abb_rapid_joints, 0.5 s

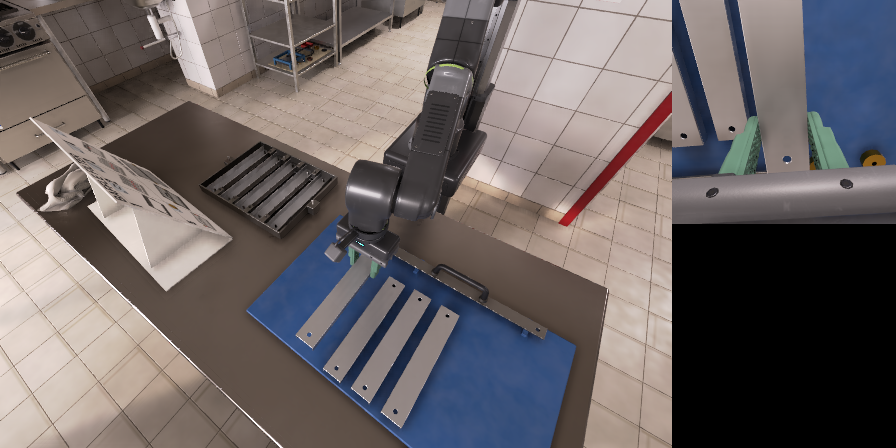R joints -14 45 74 0 61 16, 622 72 959, 0 0 -100, -4 -100 0, 39. Torso joints 480. Base. Camera 923 223 1510, -51 -37 -78, -57 82 -2
MoveAbsJ [-13.9,45.0,73.7,0.0,61.1,16.3], vmax, fine, tool0;
g_MoveTo 39.4;
Set_torso [480.1];
Set_base [0.0,0.0,0.0];

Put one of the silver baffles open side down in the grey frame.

MoveAbsJ [-13.4,43.9,73.6,0.0,62.3,15.8], vmax, fine, tool0;
g_MoveTo 0.0;
Set_base [0.2,0.1,0.0];
